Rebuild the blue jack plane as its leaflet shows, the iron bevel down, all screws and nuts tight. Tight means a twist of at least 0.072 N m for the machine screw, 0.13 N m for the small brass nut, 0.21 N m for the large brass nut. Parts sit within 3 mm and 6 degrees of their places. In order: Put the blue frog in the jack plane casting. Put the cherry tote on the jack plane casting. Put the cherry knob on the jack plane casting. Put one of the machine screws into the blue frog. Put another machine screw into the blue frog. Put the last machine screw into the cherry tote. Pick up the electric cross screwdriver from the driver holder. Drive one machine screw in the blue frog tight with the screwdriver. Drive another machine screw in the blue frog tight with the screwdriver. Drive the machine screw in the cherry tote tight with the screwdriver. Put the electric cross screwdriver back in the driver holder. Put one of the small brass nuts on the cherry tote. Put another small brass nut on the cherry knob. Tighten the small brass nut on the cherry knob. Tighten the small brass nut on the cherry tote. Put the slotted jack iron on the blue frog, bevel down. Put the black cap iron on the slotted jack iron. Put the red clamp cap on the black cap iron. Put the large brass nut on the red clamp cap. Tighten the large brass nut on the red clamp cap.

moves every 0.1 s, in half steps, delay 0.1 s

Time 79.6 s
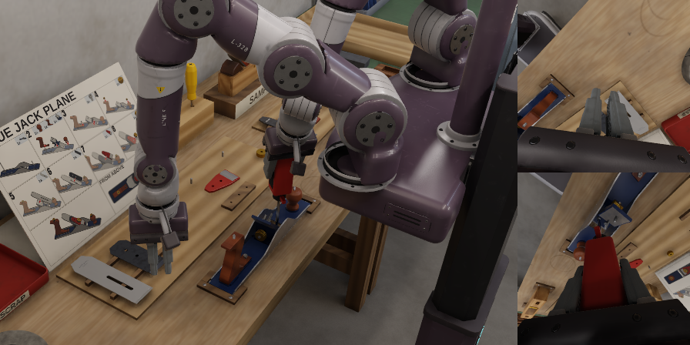C536 R521704528489593534405500469046e551587523 L467709457500600500401500483013e482583460

hold
hold
hold
hold
hold
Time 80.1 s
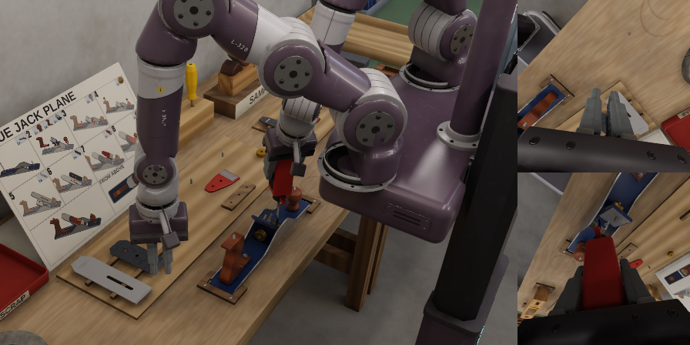C536 R521704528489594534405500469046e551587523 L467709457500600500401500483013e482583460

hold
hold
R504510502
hold
hold
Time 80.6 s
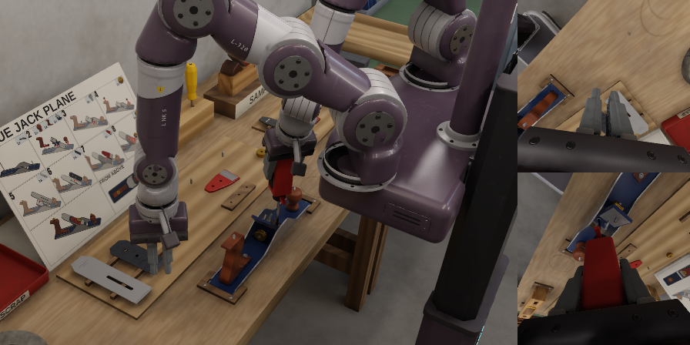C536 R521704528489594533405501468046e551587523 L467709457500600500401500483013e482583460

hold
hold
R504506502e492504498
R504502502498502501500e495502498
R504500502498500501500e498500501
